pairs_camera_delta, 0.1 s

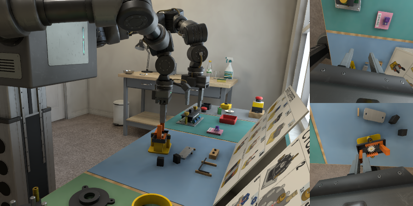R 31 62 866, -4 97 22, -19 21 -96, 9. L 165 0 963, -4 97 23, 84 16 -53, 46. Base. Camera 361, 4 -97 -23

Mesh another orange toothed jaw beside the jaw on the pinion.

R: position x=+0 y=+4 z=+1 grip=-9 | L: position x=+0 y=+0 z=+0 | base forward=+0 left=+0 turn_left=+0.0
